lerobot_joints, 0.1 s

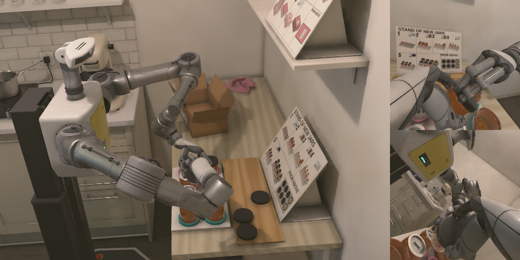R joints 89 69 -123 108 19 61 27, 486 -124 176, -9 71 -70, -42 61 67, 65, tips 12 11 134, 27 92 135, 9 92 135, -11 47 60. L joints 91 38 -85 129 -145 70 -35, 480 -94 153, 6 -64 -76, -99 -11 2, 62, tips 12 -12 134, 27 -90 136, 8 -91 136, -11 -46 60. Torso joints 718. Base. Camera 539 -1391 1101, -3 86 -50, 100 1 -5
{"right_j1.pos": 89.1, "right_j2.pos": 68.7, "right_j3.pos": -123.4, "right_j4.pos": 107.8, "right_j5.pos": 18.6, "right_j6.pos": 60.7, "right_j7.pos": 27.1, "right_grip.pos": 63, "right_thumb_x.pos": 12.1, "right_thumb_y.pos": 10.6, "right_thumb_z.pos": 133.6, "right_index_x.pos": 27.4, "right_index_y.pos": 92.2, "right_index_z.pos": 135.4, "right_middle_x.pos": 8.9, "right_middle_y.pos": 92.2, "right_middle_z.pos": 135.1, "right_ring_x.pos": -10.7, "right_ring_y.pos": 47.0, "right_ring_z.pos": 60.2, "left_j1.pos": 90.6, "left_j2.pos": 37.6, "left_j3.pos": -84.8, "left_j4.pos": 128.9, "left_j5.pos": -145.4, "left_j6.pos": 70.1, "left_j7.pos": -34.5, "left_grip.pos": 60, "left_thumb_x.pos": 12.3, "left_thumb_y.pos": -12.2, "left_thumb_z.pos": 133.9, "left_index_x.pos": 26.7, "left_index_y.pos": -90.4, "left_index_z.pos": 135.7, "left_middle_x.pos": 8.0, "left_middle_y.pos": -91.1, "left_middle_z.pos": 135.7, "left_ring_x.pos": -10.8, "left_ring_y.pos": -46.2, "left_ring_z.pos": 60.3, "t1.pos": 718.4, "forward.pos": 0.0, "left.pos": 0.0, "turn_left.pos": 0.0}

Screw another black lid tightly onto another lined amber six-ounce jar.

{"right_j1.pos": 89.0, "right_j2.pos": 68.9, "right_j3.pos": -123.3, "right_j4.pos": 108.0, "right_j5.pos": 18.8, "right_j6.pos": 60.6, "right_j7.pos": 27.2, "right_grip.pos": 48, "right_thumb_x.pos": 15.1, "right_thumb_y.pos": 50.6, "right_thumb_z.pos": 124.6, "right_index_x.pos": 24.0, "right_index_y.pos": 72.5, "right_index_z.pos": 133.4, "right_middle_x.pos": 7.7, "right_middle_y.pos": 74.0, "right_middle_z.pos": 131.3, "right_ring_x.pos": -10.7, "right_ring_y.pos": 46.3, "right_ring_z.pos": 60.3, "left_j1.pos": 90.5, "left_j2.pos": 37.1, "left_j3.pos": -84.7, "left_j4.pos": 129.3, "left_j5.pos": -146.4, "left_j6.pos": 72.0, "left_j7.pos": -33.6, "left_grip.pos": 47, "left_thumb_x.pos": 12.3, "left_thumb_y.pos": -17.7, "left_thumb_z.pos": 133.4, "left_index_x.pos": 26.2, "left_index_y.pos": -87.9, "left_index_z.pos": 135.7, "left_middle_x.pos": 7.5, "left_middle_y.pos": -88.6, "left_middle_z.pos": 135.2, "left_ring_x.pos": -10.8, "left_ring_y.pos": -45.9, "left_ring_z.pos": 60.6, "t1.pos": 718.4, "forward.pos": -0.1, "left.pos": 0.0, "turn_left.pos": 0.0}
